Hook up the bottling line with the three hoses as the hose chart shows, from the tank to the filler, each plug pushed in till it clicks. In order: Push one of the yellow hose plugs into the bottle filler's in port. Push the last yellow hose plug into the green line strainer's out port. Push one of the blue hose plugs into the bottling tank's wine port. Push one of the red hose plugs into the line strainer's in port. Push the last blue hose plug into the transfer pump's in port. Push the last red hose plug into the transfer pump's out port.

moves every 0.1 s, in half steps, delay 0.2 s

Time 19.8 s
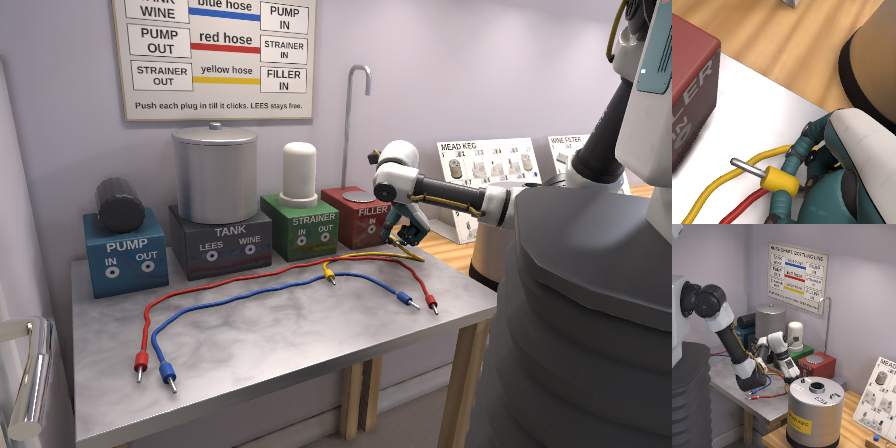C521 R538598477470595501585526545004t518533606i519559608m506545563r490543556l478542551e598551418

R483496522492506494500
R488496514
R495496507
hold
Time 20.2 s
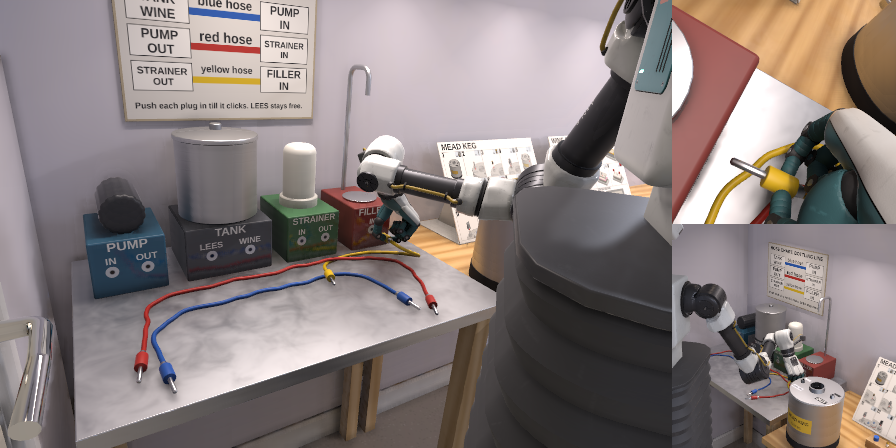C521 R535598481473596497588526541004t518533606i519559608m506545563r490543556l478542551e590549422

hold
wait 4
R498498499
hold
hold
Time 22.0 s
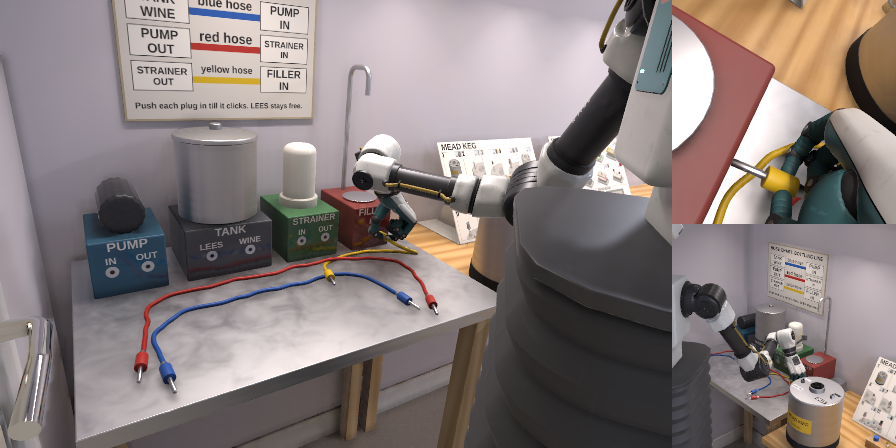C521 R534598483473596497588526541003t518534606i519559608m506545563r490543556l478542551e588548423

R494498508
R494498508
R494498508
R494496508
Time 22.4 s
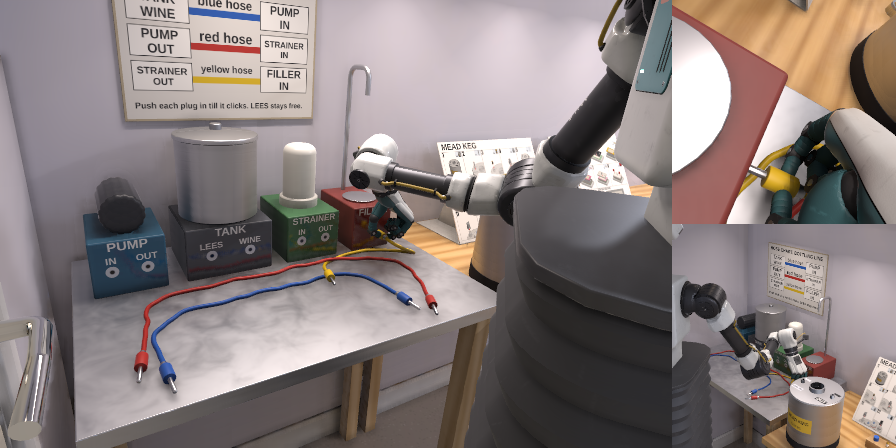C521 R533598485473596497587526541003t517534606i519559608m506545563r490543556l478542551e586547424

R493496510
R492496512
R489496512
R491496513
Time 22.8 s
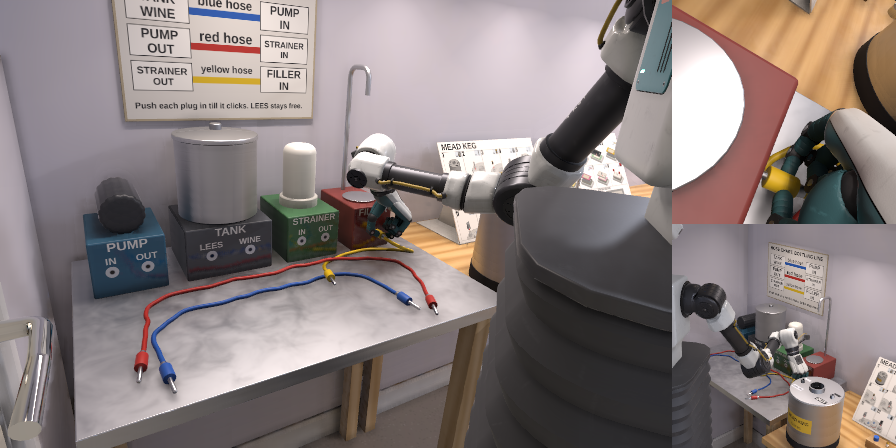C521 R532598487473596497588526541003t517534605i519559608m506545563r490543556l478542551e584547424

R492496512
R490496515
R489496517
R486496520502500501500
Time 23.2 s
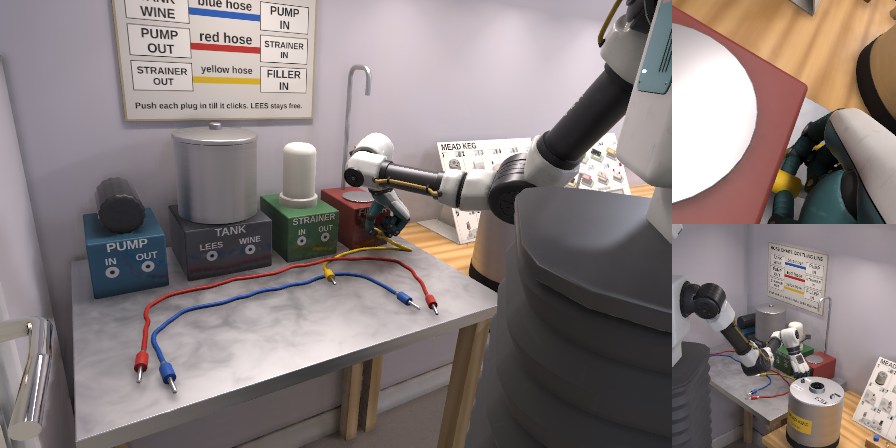C521 R531598488473596497588526541003t516534605i519559608m506545563r490543556l478542551e582546425

R485494521
R484494523
R486494520502500501500
R491494513
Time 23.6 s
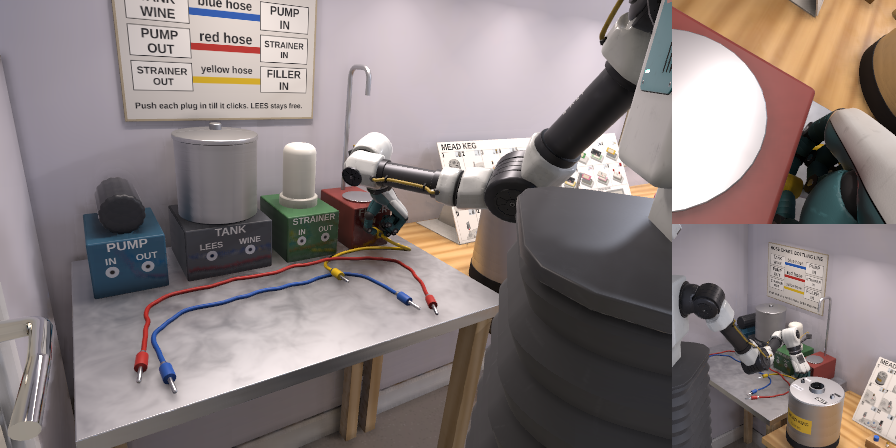C521 R530598490473596497588526540003t515534605i519559608m506545563r490543556l478542551e579545426

R497494505
R498494499502500501500
R501494496
R502494494
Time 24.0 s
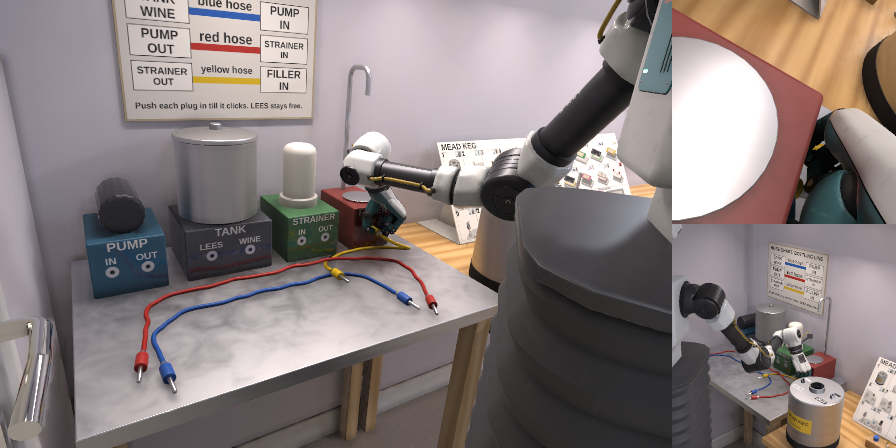C521 R530598491472596498588526540003t515534605i519559608m506545563r490543556l478542551e580545426

R502494494501500498500
R499494497
R497494501
R498496503
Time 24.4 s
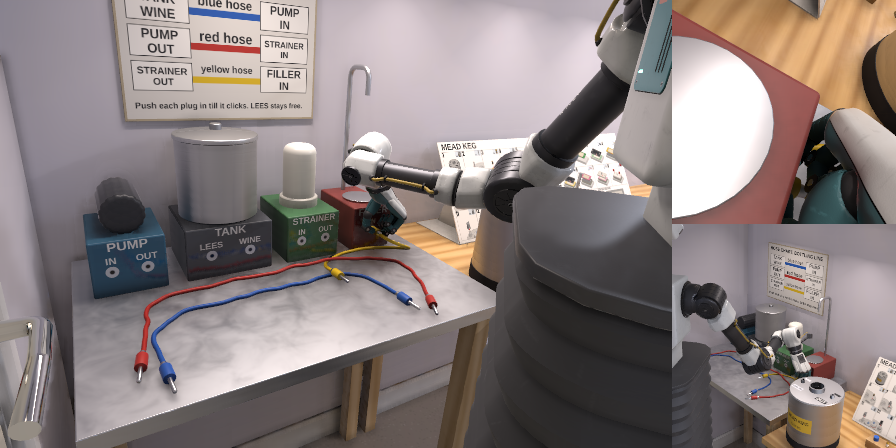C521 R530598490472596499588526540003t517534605i519559608m506545563r490543556l478542551e580545425

hold
hold
R500498500
hold
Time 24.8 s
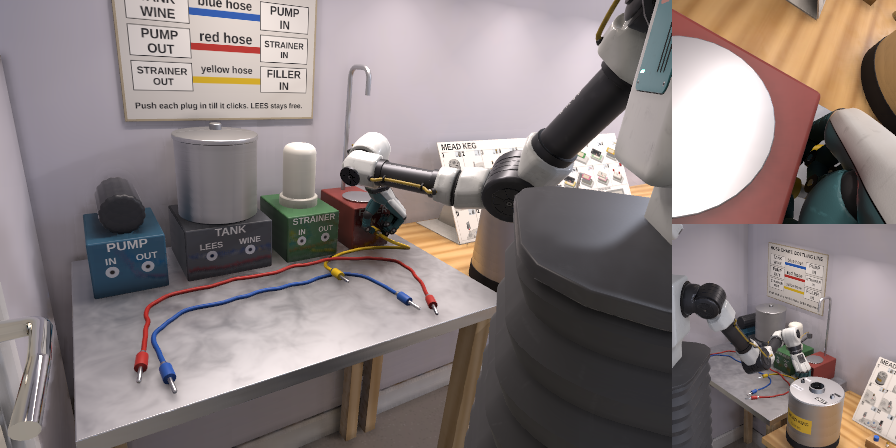C521 R530598491473596498588526540003t516534605i519559608m506545563r490543556l478542551e580545425

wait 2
Rt503517491i503481487
Rt501508496i501490495
Rt500499500i500499500
Rt500497500i500502500
Rt500496500i500503500
R499498497t500488500i499512499m500499503r500498502l500499502
